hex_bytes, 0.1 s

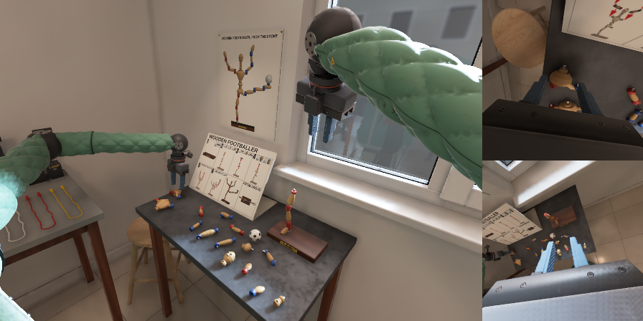R 185 155 532, 16 91 39, 64 20 -74, 29. L -294 574 1023, -7 99 -9, 75 0 -66, 59. Camera 630, 1 39 92, 100 -2 0

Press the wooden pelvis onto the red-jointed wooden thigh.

800800800800800800BBE7FC7F5889800800800775
